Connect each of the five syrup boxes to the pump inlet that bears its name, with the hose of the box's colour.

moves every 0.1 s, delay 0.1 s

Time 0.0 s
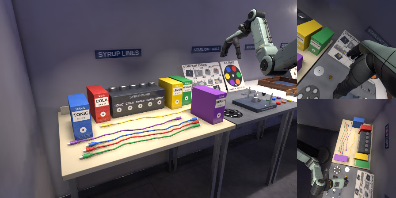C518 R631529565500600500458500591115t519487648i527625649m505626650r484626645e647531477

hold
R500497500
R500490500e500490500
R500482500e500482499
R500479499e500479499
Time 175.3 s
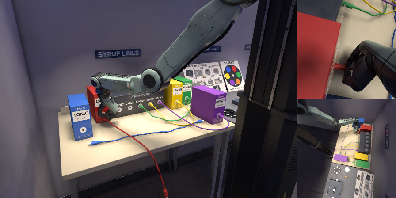C518 R429612504450586512586547521000t519544629i525564631m508554575r486552567e502538439

hold
hold
hold
hold
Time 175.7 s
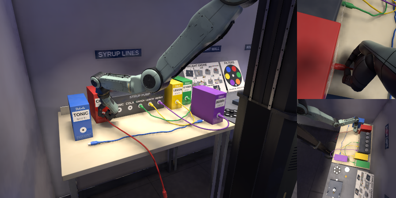C518 R429612504450586512586547521000t519544629i525564631m508554575r486552567e502538439

hold
Rt506519489i504481487m500500501
Rt505510494i502491493m500499505r501499504
Rt504496500i499508498m500501508r501499506
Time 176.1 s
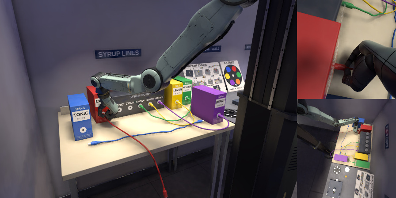C518 R429612504450586512586547521000t519543628i525564631m508554576r486552567e502538439

R501500498t503489500i498517499m500499512r501497509
Rt503487501i498519500r500497508
Rt501488502i498512501r500499506
Rt500495500i499504500m500500502
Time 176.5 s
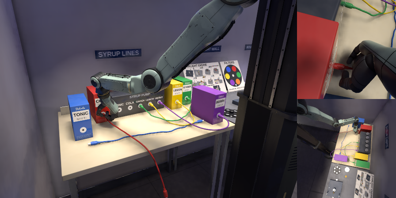C518 R429612503450586512586547521019t523530629i523583630m508552589r487548578e502538438

hold
Rt500501499i500499500
hold
R501497498
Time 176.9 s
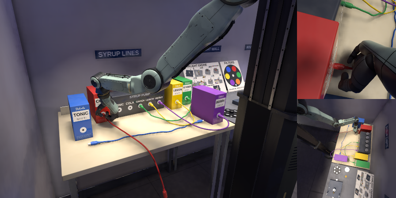C518 R429612503450586512586547521020t522529629i523583630m508552589r487549579e502538438

R502489496
R504482493
R511480487499499501500
R517481482499497501500
